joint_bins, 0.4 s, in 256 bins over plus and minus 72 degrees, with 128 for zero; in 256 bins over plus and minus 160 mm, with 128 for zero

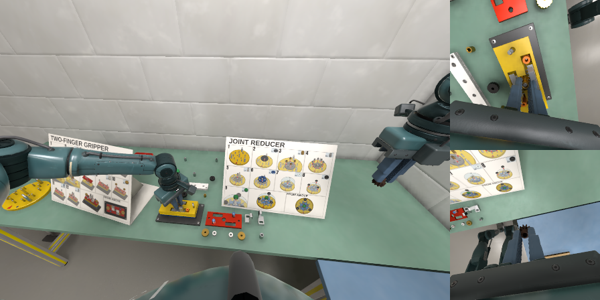R joints 106 73 -89 112 -80 104 -140, 391 -349 327, 0 -1 -100, 0 -100 1, 13. L joints 86 47 -114 104 81 -64 -62, 428 219 69, 0 0 -100, -86 52 0, 12. Torso joints 456. Base. Head 5 38. Camera 115 8 597, 78 7 -62, 9 -100 0

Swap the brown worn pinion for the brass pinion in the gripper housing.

128 128 128 128 128 128 128 0 128 128 128 128 128 128 128 51 128 128 128 128 128 128
